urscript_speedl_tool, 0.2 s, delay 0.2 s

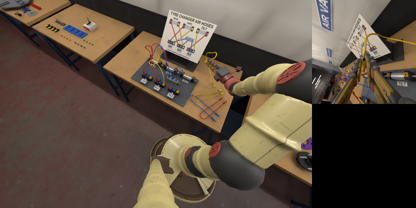R 380 542 575, -26 19 95, 54 84 -2, 12. Base. Camera 858, 0 91 42, 100 0 0

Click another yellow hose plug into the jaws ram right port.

speedl(in_tool([-0.149, 0.028, 0.118, 0.00, 0.00, -0.33]), a=5)
rq_move(255)
set_base([0.000, 0.000, 0.00])
